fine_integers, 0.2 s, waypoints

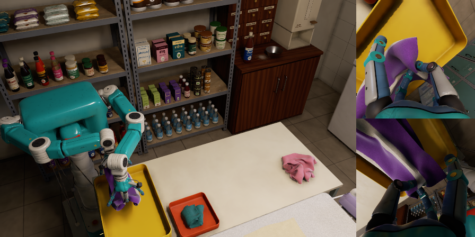R 436 127 159, 0 4 -100, -99 13 0, 2, tips 0 -6 121, 75 0 122, 0 9 121, -76 0 121. L 633 103 158, 20 -3 -98, 97 -13 20, 2, tips 0 7 124, 75 0 122, 0 -8 122, -83 0 119. Base. Camera 1453 -70 1307, -67 37 -64, 50 87 -2
43597,12697,15935,-20577,23355,440,169,0,-612,12126,7521,0,12157,0,897,12132,-7554,0,12146,63328,10343,15837,22469,19612,1964,169,0,724,12369,7531,0,12182,0,-785,12242,-8269,0,11903,0,0,0

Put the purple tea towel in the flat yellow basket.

44557,12754,14374,-20389,23411,462,52,0,188,11630,7490,0,12170,0,-325,11424,-7524,0,12159,64246,10238,14284,22424,19428,2141,0,0,-158,11875,7535,0,12178,0,360,11615,-8402,0,11778,4,0,0
